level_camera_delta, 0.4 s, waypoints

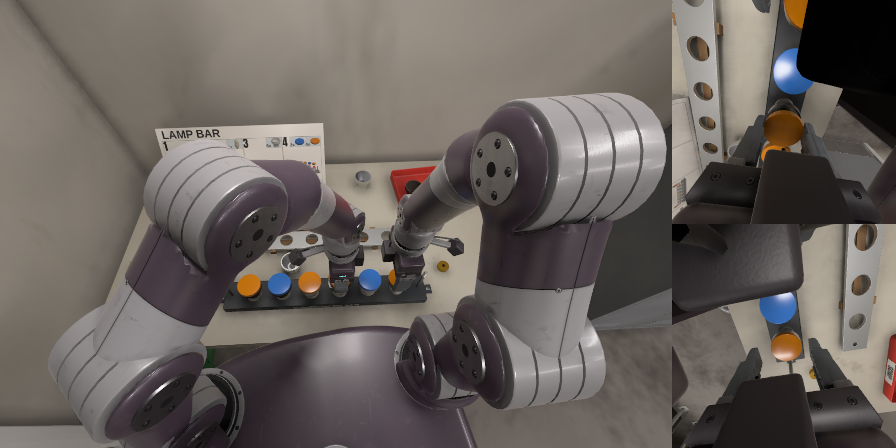R 138 615 286, -1 100 0, -5 0 100, 68. L 9 634 281, 0 100 -1, 5 -1 -100, 52. Base. Camera 744, 0 83 56, 100 0 0

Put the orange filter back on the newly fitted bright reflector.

R500500500500500500500 L500518500500500500490 B500500500
